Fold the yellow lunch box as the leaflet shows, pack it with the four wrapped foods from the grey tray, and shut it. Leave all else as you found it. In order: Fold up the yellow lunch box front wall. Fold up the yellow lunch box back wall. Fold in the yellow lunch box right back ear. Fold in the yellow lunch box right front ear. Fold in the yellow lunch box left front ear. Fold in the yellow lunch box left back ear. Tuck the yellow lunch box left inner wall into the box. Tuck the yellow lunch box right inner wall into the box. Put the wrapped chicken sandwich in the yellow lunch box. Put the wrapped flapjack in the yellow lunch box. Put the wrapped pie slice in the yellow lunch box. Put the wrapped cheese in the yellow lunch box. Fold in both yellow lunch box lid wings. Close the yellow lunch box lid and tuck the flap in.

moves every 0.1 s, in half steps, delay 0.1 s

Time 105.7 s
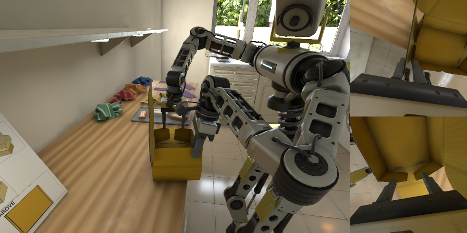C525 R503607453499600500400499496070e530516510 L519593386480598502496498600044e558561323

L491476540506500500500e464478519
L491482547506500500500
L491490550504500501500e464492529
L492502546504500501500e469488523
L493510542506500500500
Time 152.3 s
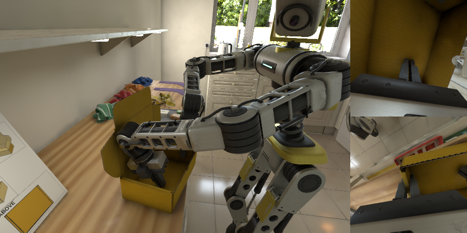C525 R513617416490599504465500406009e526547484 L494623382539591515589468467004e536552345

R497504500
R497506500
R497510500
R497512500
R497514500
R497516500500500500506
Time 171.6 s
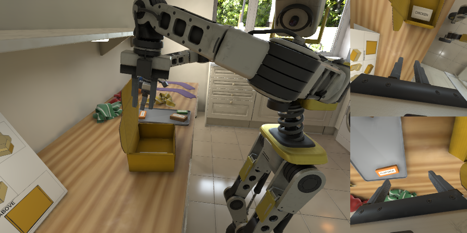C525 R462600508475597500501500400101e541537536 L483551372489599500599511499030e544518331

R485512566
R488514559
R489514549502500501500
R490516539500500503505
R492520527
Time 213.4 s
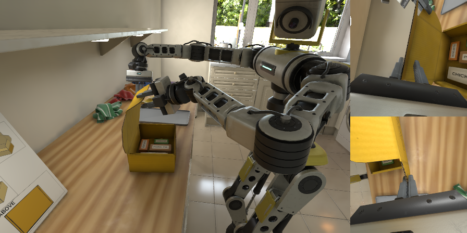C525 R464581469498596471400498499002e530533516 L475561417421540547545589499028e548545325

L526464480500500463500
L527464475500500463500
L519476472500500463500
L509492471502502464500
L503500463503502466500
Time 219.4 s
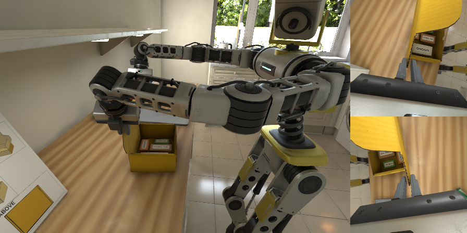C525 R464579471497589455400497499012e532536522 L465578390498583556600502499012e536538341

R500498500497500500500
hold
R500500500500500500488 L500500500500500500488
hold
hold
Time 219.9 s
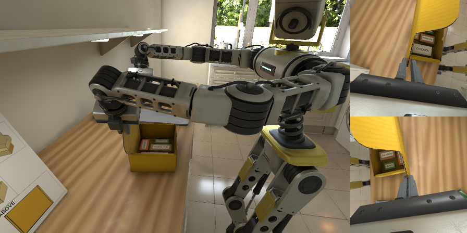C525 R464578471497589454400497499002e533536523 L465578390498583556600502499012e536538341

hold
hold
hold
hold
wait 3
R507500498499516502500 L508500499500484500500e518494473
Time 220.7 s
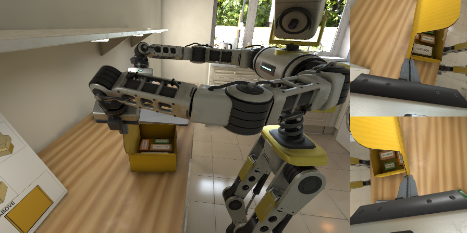C525 R464578471498589454400497499002e532536523 L465578390498583556600503500002e536538341

R514500496499532502500 L517500502500468500500
R518500497497538503500 L523500504502464501500
R517500496499536502500 L520502507502464501500
R515498495497536500500 L516502509502464501500
R515498495499538502500 L516502509503462500500
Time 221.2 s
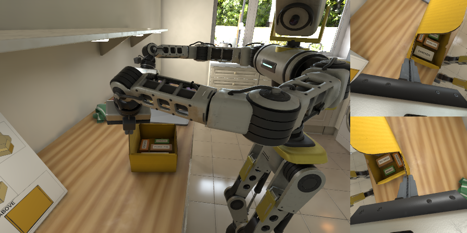C525 R468579470483588455404495527002e539535534 L469578390480582553596504529002e545538328

R517498493497538503500 L516502509503462500500
R516498490496538502500 L516500509503464500500e523486477
R515498489496538502500 L516502509503464500500
R515498489497538500500 L515502510503462500500
R513498488499538502500 L515502510503462500500
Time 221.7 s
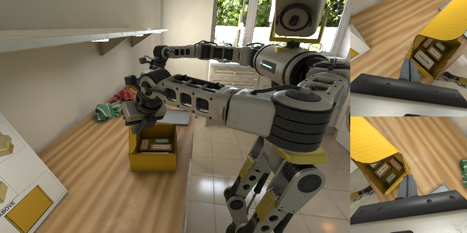C525 R472579469466587463420495560002e543533539 L474579392461581545579505561002e551535322

R513500488497536503500 L512502511501464498500
R511500488496536502500 L511502512503464500500
R509500487496538502500 L511502512503462500500
R507500485497538503500 L512500513503462500500
R507500485497536503500 L512500513503464500500
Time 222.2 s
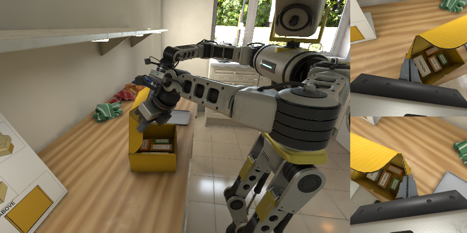C525 R476579465454585475446496584002e542532538 L477579395447579530553504585002e551535323

R507500485497536500500 L509500514503464500500
R507500485496538502500 L508500515503462500500e476496522
R506502487496538502500e481490473 L508502515504462501500
R506502487496538502500 L505502515504464501500
R505500485497538500500 L505500515504464501500
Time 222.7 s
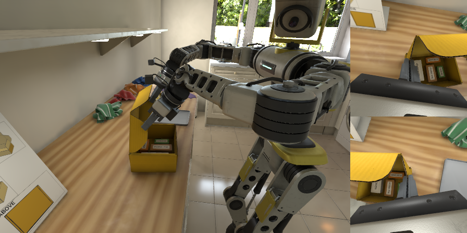C525 R478579461446584490478498598002e538530531 L479579399438578511521502598002e544535329

R503502484496538502500 L502502515504462501500
R502502486496538502500 L501502514504462501500
R502502489496536505500 L501502514503464503500
R512508492498522514500 L512508508504478514500
R523516498500508527500 L523516501502492525500e504514495
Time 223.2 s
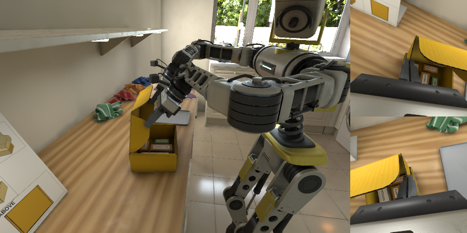C525 R479580457441581506512502599002e533531523 L481580404433574492487499599002e537537338

R530520502501502533500 L531520498499498531500
R527520502501502530500 L531520498501498530500
R516514500500502518500 L518514497501500517500
R504506501
hold
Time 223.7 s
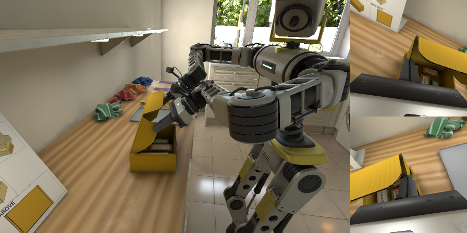C525 R485584457426567506512504599002e533535525 L487584404420559493488496599002e539541336

L498500499
L500502500502498501500
R505510504501500508500 L503510503501498508500
R512516505501500517500 L507518504501498517500
R515518505500502518500 L510520504501500520500
R513516503498502517500 L511518502501500517500
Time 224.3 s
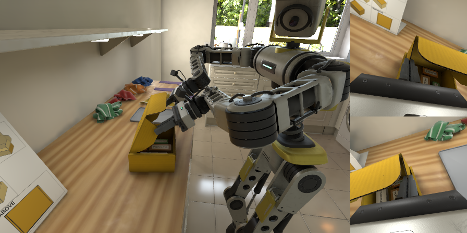C525 R487586457419558505510506599002e534539525 L488586404414550492488495599002e539545337

R513516501500500516500e498512493 L513516501500502516500e502516504
R514518499501498517500e486470477 L513516501500502516500
R515520495502496515500e474426448 L511516499498504514500
R511516502502496513500e475404431 L507514498497506513500
R506510505503496505500e487430451 L504508498499504507500
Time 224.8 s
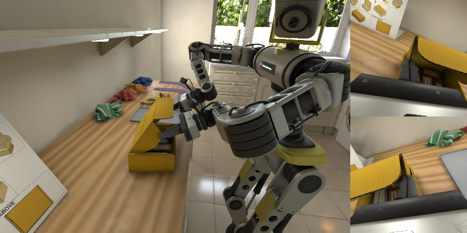C525 R490590457410544504507506600002e530527516 L491590404407535494492495600002e540551338

hold
hold
R500502503498502499500
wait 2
R500502500498502499514 L500500500498502499500
R500504500498502499507 L498502499497504500500
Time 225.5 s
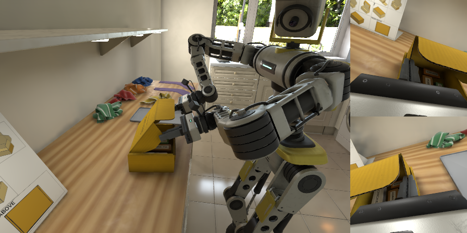C525 R490591458410543503506505600003e529524513 L491591404406535495493495600002e540551337

R506510500e496498489 L503506497499504504500
R510512501 L504510495498504509500
R511514499e496496480 L505512497495506512500
R513516498e494494476 L505512497495506512500
R513514498e494496476 L505512497498504511500
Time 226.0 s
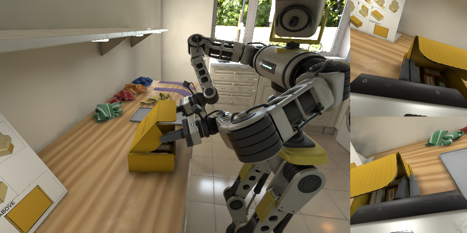C525 R492594458410543504507506600008e528523509 L492593403404527498498498600002e541553336

R511512499 L504512498499502510500
R506508500e498500487 L503508500499502507500
R503504500
hold
R500500500
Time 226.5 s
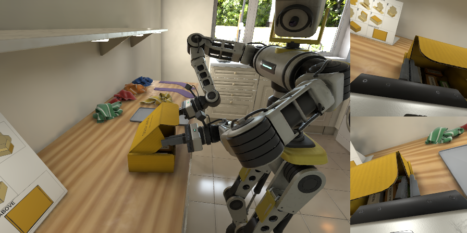C525 R494596458410544503507506600008e528523507 L493595403402521500500500600002e542554337

hold
R510496501
R521488503501500498500
R529480509502498489500
R532472515501498477500
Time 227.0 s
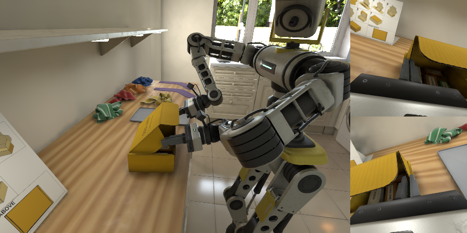C525 R498594459412547503506505600008e528521509 L493594403402521500500499600002e542554337

R530468523500498473500
R525464529501498472500e539438558
R513460527501498472500
R503456521501498472500e550462567
R490452515501496472500
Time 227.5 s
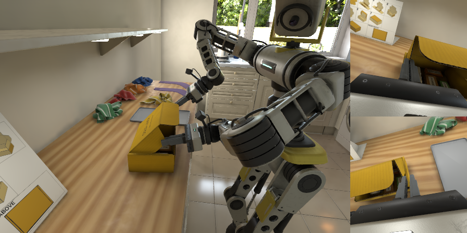C525 R503582466429570502505502600008e539507525 L493594403402521500500499600002e542554337

R478450507501496472500
R469454497501498472500
R464464490501498472500
R459474483501498474500
R456484478500496473500
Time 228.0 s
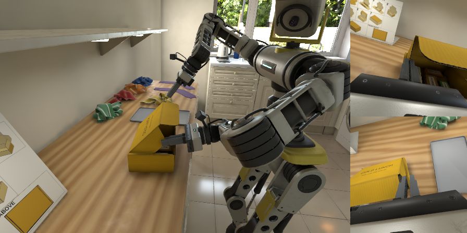C525 R493572464449586501503501600008e545499528 L493594403402521500500499600002e542554337

R457494473501496472500
R460502470501498472506
R465508464501498472500
R469512460502496473506
R467516456501496474500
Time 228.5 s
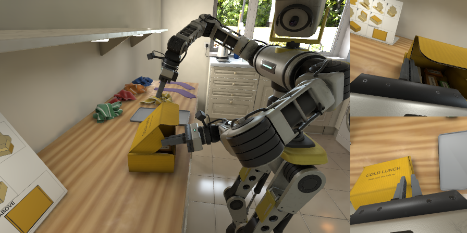C525 R484573455471596501500499600020e536503515 L493594403402521500500499600002e542554337

R467520456500498476506
R467524458500500484500
R469524460500500494506
R470526461
R472530462500500503506
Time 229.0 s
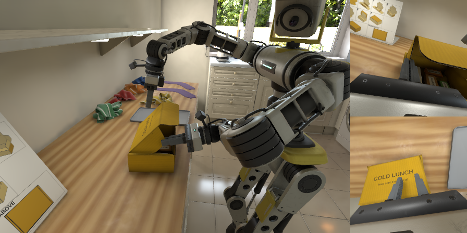C525 R475580443483599500499500600038e529512499 L493594403402521500500499600002e542554337

R475536465
R479542469499500502506
R484544476
R488544484
R492538491
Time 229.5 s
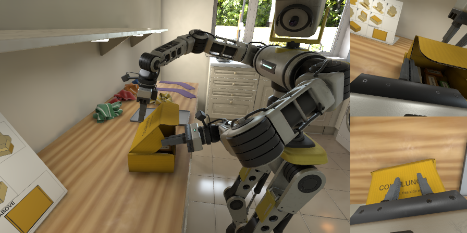C525 R471590436483599500499500600044e526520490 L493594403402521500500499600002e542554337

R494530498
R496522499
R496516499
hold
R500502500
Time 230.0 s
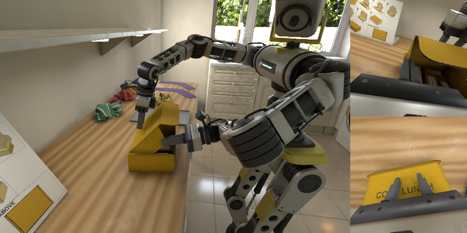C525 R469596436483598500499500600044e525523488 L493594403402521500500499600002e542554337

hold
hold
R504502498
R508504499 L500502500500500500514
R506504500 L500502500500500500508
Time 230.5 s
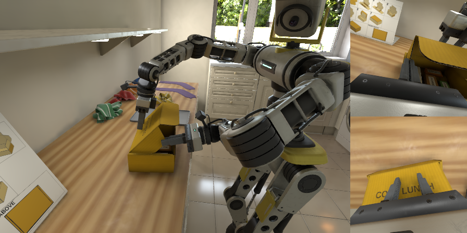C525 R470596435482598500499500600044e525523488 L493595403402521500500500600015e542554337

R503502500 L502500501
L508496499
L515494498500500497500
L524490494499500486500
L531484492500500476500e506472481
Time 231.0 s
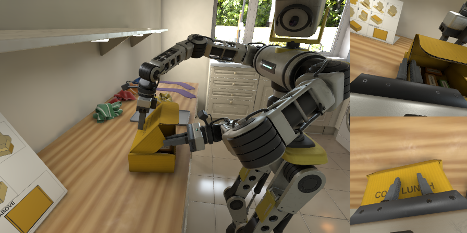C525 R470596435482598500499500600044e525523489 L497593402404528500500500600010e543553335

L533480484499500470500
L528476474499500470500
L519472475499500470500
L510466479501500469500
L506460484501500469500
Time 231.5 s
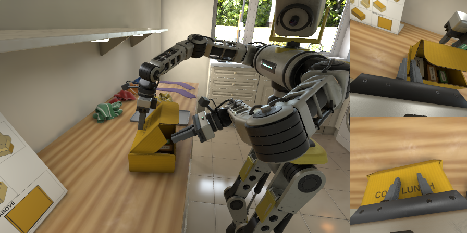C525 R471596435482598500499500600044e525523489 L502586397414551500500500600010e548542326

L506456490499500470500e510444485
L506456502499500470500
L504458514499500467500
L506466524499500467500
R503502500 L511476530501500469500
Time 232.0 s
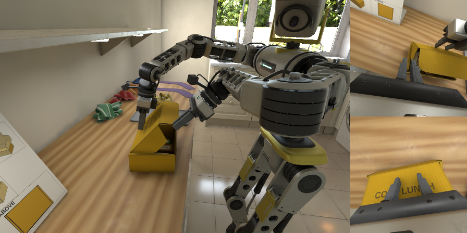C525 R471596435482598500499500600044e525523489 L504575398432574500500500600010e547529326

L513488537501500469500
R503502500 L511494542499500470504
R502502501 L510498543498500469500
R503502500 L509502542499500470504e470486543
R503504500 L509504542500500482500
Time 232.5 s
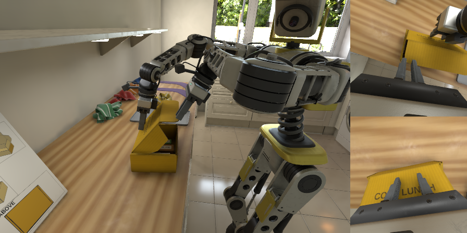C525 R471596435482598500499500600044e525523489 L507573409456590500501500600018e538525337

L507508543500500494504
R503504500 L509514542
R502504501 L508520539502500501504
R502504501 L505522536
R503504500 L501522535500500500504
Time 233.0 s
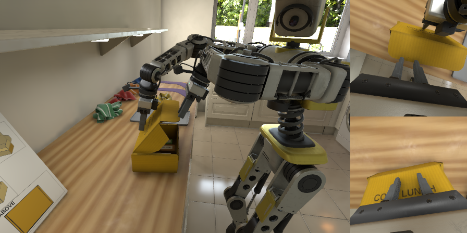C525 R471597435482598500499500600044e525523489 L509577420458591500500500600026e532526348

L501520530
L500518521
L499516513
L499512510
hold
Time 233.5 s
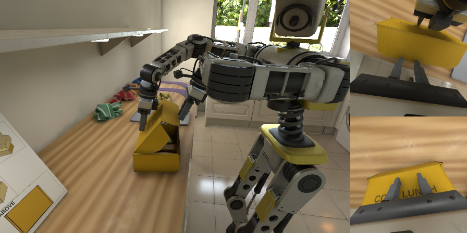C525 R472597435482598500499500600044e525523489 L509581425458591500500501600030e530528354

L499502502
hold
hold
R502500501 L499512502
R503502500 L499520502e499506502
R503502500 L499524502
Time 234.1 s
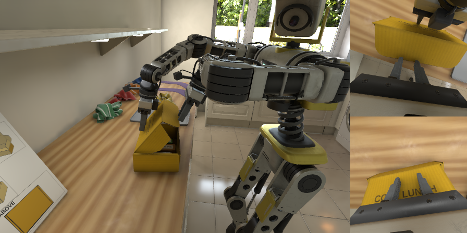C525 R472597435482598500499500600044e525523489 L509584426458591500500500600030e530529354

R504504498 L497524500
L497526500
R503506500 L494524500
R506506500 L494526500
L494524500
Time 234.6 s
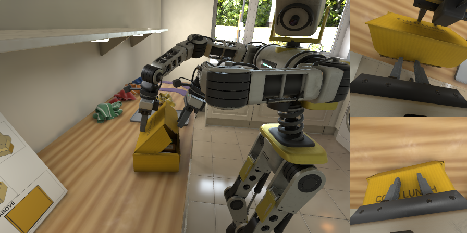C525 R473598435482598500499500600044e525523489 L508590426458591500500501600030e530533354

R504506501 L497520500
R504508501 L497518500
R507508501 L494520500
R507508501 L493522499
R507508501 L494520500
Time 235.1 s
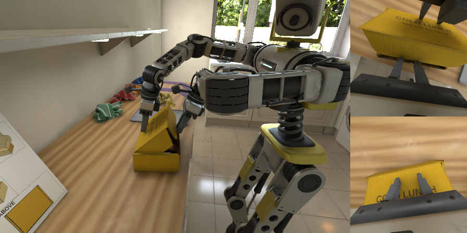C525 R473599435482598500499500600044e525523490 L507596426458591500500501600030e530536354

R507510501 L497518500
L497516500e500502500
R506508500 L497512500
hold
hold
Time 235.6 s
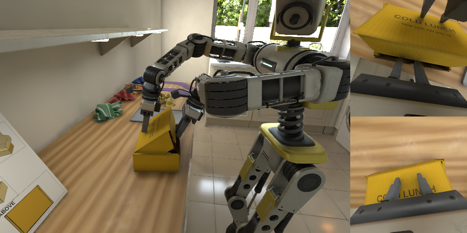C525 R474599435482598500499500600044e525523490 L507599426458591500500500600030e530537355

R503508500
hold
R504508501
hold
R506510500
R507512501 L500504500
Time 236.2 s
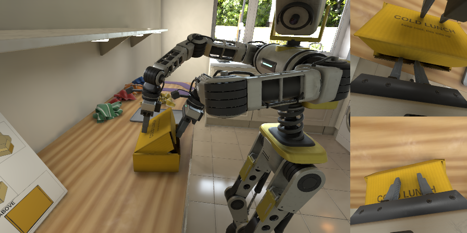C525 R474600435482598500499500600044e525523490 L507599426458591500500500600030e530537355

R507514501 L500506500
R506512502 L500508500
R506512502 L500508500
R509512502 L500508500
R509512502 L498508499
